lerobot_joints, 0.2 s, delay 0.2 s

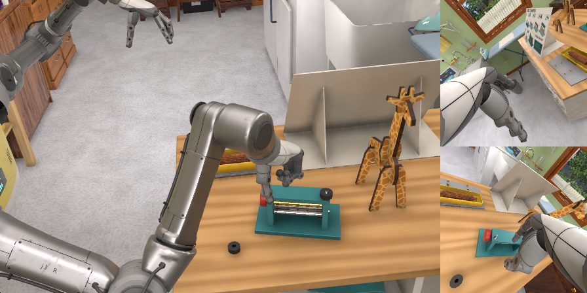R joints 52 25 -9 102 48 -104 2, 705 -179 150, 0 0 -100, 77 63 0, 27, tips 14 20 134, 16 81 135, 7 47 81, -11 43 71. L joints 15 82 22 130 82 -96 40, 490 464 266, 0 0 -100, -100 0 0, 104, tips 9 10 133, 25 -112 135, 6 -113 135, -11 -113 131. Torso joints 642. Camera 510 -903 758, 10 83 -55, 98 -17 -8
{"right_j1.pos": 51.5, "right_j2.pos": 25.1, "right_j3.pos": -8.7, "right_j4.pos": 101.7, "right_j5.pos": 48.3, "right_j6.pos": -103.8, "right_j7.pos": 2.1, "right_grip.pos": 26, "right_thumb_x.pos": 13.6, "right_thumb_y.pos": 20.3, "right_thumb_z.pos": 134.0, "right_index_x.pos": 16.5, "right_index_y.pos": 80.9, "right_index_z.pos": 135.1, "right_middle_x.pos": 6.6, "right_middle_y.pos": 46.8, "right_middle_z.pos": 80.5, "right_ring_x.pos": -10.7, "right_ring_y.pos": 43.2, "right_ring_z.pos": 71.5, "left_j1.pos": 15.2, "left_j2.pos": 81.8, "left_j3.pos": 22.2, "left_j4.pos": 129.5, "left_j5.pos": 82.1, "left_j6.pos": -95.7, "left_j7.pos": 40.0, "left_grip.pos": 100, "left_thumb_x.pos": 8.8, "left_thumb_y.pos": 9.9, "left_thumb_z.pos": 133.1, "left_index_x.pos": 24.9, "left_index_y.pos": -112.5, "left_index_z.pos": 134.8, "left_middle_x.pos": 6.5, "left_middle_y.pos": -112.6, "left_middle_z.pos": 135.3, "left_ring_x.pos": -11.4, "left_ring_y.pos": -113.3, "left_ring_z.pos": 131.3, "t1.pos": 642.1}

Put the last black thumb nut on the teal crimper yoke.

{"right_j1.pos": 47.3, "right_j2.pos": 36.0, "right_j3.pos": -12.5, "right_j4.pos": 111.9, "right_j5.pos": 66.5, "right_j6.pos": -99.5, "right_j7.pos": 0.6, "right_grip.pos": 26, "right_thumb_x.pos": 13.7, "right_thumb_y.pos": 20.2, "right_thumb_z.pos": 134.0, "right_index_x.pos": 16.4, "right_index_y.pos": 80.8, "right_index_z.pos": 135.0, "right_middle_x.pos": 6.5, "right_middle_y.pos": 46.8, "right_middle_z.pos": 80.7, "right_ring_x.pos": -10.7, "right_ring_y.pos": 43.0, "right_ring_z.pos": 71.8, "left_j1.pos": 15.2, "left_j2.pos": 81.8, "left_j3.pos": 22.1, "left_j4.pos": 129.5, "left_j5.pos": 82.0, "left_j6.pos": -95.7, "left_j7.pos": 39.9, "left_grip.pos": 100, "left_thumb_x.pos": 8.8, "left_thumb_y.pos": 9.9, "left_thumb_z.pos": 133.1, "left_index_x.pos": 24.9, "left_index_y.pos": -112.5, "left_index_z.pos": 134.8, "left_middle_x.pos": 6.5, "left_middle_y.pos": -112.6, "left_middle_z.pos": 135.3, "left_ring_x.pos": -11.4, "left_ring_y.pos": -113.3, "left_ring_z.pos": 131.3, "t1.pos": 641.6}
